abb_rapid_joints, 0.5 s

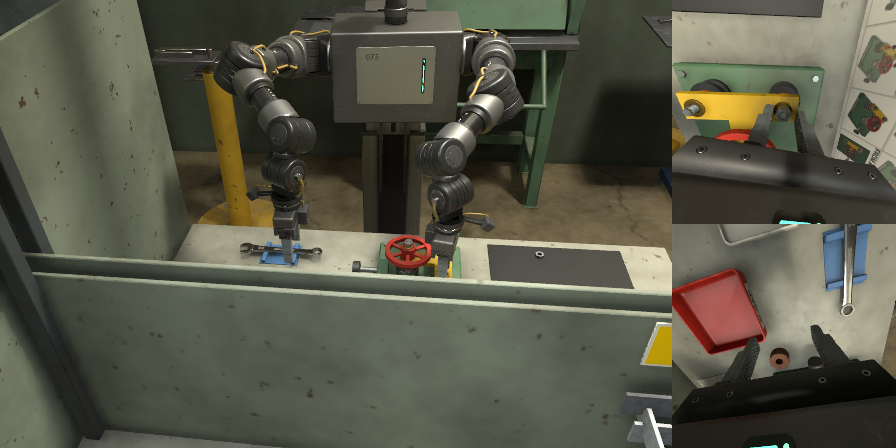R joints 110 18 -126 74 -66 26 59, 628 -240 150, 0 0 -100, -100 6 0, 72. L joints 99 -2 -121 46 -73 28 35, 662 111 117, 0 0 -100, 97 -26 0, 31. Torso joints 730. Camera 1691 -22 1019, -80 -8 -60, -7 100 -4
T_ROB_R: MoveAbsJ [109.5,18.3,-126.5,74.2,-65.5,25.7,59.1], vmax, fine, tool0;
T_ROB_R: g_MoveTo 72.1;
T_ROB_L: MoveAbsJ [99.0,-2.2,-120.9,45.7,-72.9,28.2,35.0], vmax, fine, tool0;
T_ROB_L: g_MoveTo 31.2;
Set_torso [730.3];

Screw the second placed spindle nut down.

T_ROB_R: MoveAbsJ [109.6,18.4,-126.5,74.1,-65.6,25.8,59.1], vmax, fine, tool0;
T_ROB_L: MoveAbsJ [99.0,-1.9,-120.1,46.1,-73.6,27.3,104.4], vmax, fine, tool0;
Set_torso [728.8];
